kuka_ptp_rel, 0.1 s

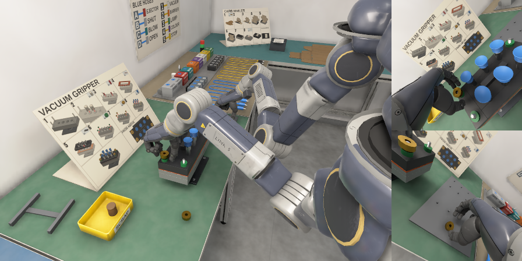R joints 12 28 52 88 13 -92 -68, 430 -461 853, 0 0 -100, 99 11 0, 37, tips 15 21 124, 24 73 125, 6 72 125, -10 41 66, -21 39 59. L joints -72 43 50 87 -38 -77 5, 498 -76 933, -1 0 -100, -98 18 0, 35, tips 15 -22 124, 24 -72 126, 6 -72 125, -10 -39 65, -22 -39 59. Torso joints 615. Base. Camera 194 401 1411, 32 -75 -57, -92 -40 0

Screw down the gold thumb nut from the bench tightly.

R: GRIP(36.5)
L: PTP_REL {A1 -0.35, A2 2.06, A3 -0.63, A4 -4.07, A5 -8.27, A6 -2.19, A7 13.28}
L: GRIP(35.8)
L: SET_ring({ring_x 0.0, ring_y -1.1, ring_z 0.5})
